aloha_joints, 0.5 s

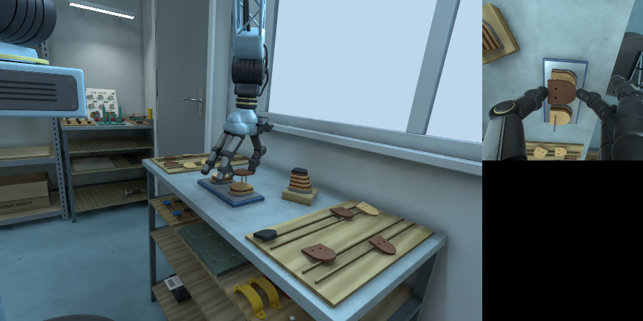R joints 36 43 34 127 -58 27 -136, 562 -54 95, 0 0 -100, -100 -4 0, 51, tips 0 -39 176, 30 95 176, 0 36 178, -30 106 172. Torso joints 554. Base. Camera 134 -631 307, 57 78 -25, 81 -58 7
[0.622, 0.758, 0.599, 2.214, -1.020, 0.468, -2.375, 0.34, 0.000, -0.039, 0.176, 0.030, 0.095, 0.176, 0.000, 0.036, 0.178, -0.030, 0.106, 0.172, 0.554, 0.000, 0.000, 0.000]

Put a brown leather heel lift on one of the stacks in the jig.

[0.613, 0.765, 0.589, 2.213, -1.030, 0.462, -2.365, 0.24, 0.000, -0.032, 0.175, 0.030, 0.095, 0.176, 0.000, 0.026, 0.176, -0.030, 0.108, 0.171, 0.554, 0.000, 0.000, 0.000]
